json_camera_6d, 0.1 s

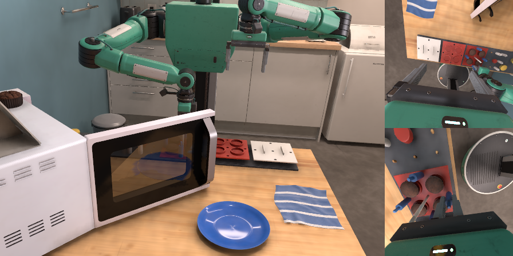R -33 1 1386, -4 91 41, 8 -41 91, 17. L 181 -207 1163, -4 91 41, -100 -7 6, 110. Base. Camera 634, 4 -91 -41
{"right": {"position": [-0.033, 0.001, 1.386], "rotation": [-0.996, -0.071, 0.055, 0.079, -0.410, 0.909], "gripper": 0.017}, "left": {"position": [0.181, -0.207, 1.163], "rotation": [-0.088, 0.402, -0.911, -0.995, -0.074, 0.064], "gripper": 0.110}, "base": [0.000, 0.000, 0.000]}

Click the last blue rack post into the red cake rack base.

{"right": {"position": [-0.031, 0.006, 1.387], "rotation": [-0.996, -0.070, 0.056, 0.079, -0.409, 0.909], "gripper": 0.000}, "left": {"position": [0.181, -0.207, 1.163], "rotation": [-0.088, 0.402, -0.911, -0.995, -0.074, 0.064], "gripper": 0.110}, "base": [0.000, 0.000, 0.000]}
